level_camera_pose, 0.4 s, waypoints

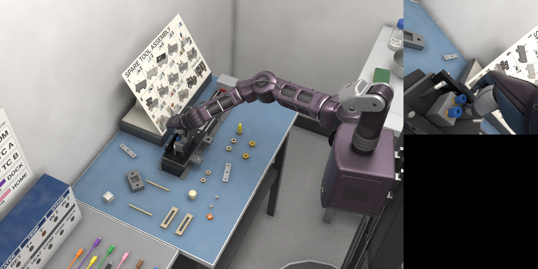R -120 1439 1257, 5 98 19, -86 -5 51, 9, tips 13 24 104, 13 54 105, 6 38 60, -9 34 54, -18 33 49. Base. Camera 2391, -1 75 66, 100 2 0
R470860564505598519414495551009t500500500i500500500m500500500r500500500l500500500 B500500500

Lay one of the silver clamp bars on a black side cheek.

R470856564505598519414495551008m499499502l500500501
